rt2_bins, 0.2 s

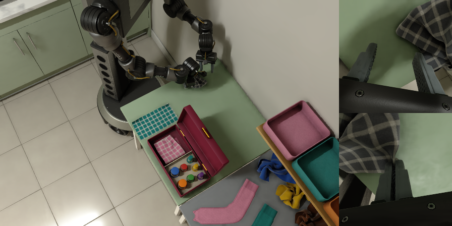R 426 -35 44, -3 -2 -100, 65 -76 -1, 3. L 496 86 97, 26 -18 -95, -96 -15 -23, 54. Base. Camera 714 -936 1753, -16 37 -91, 89 46 3

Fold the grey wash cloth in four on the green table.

0 128 127 129 128 128 128 251 128 128 128 128 128 128 130 128 128 128
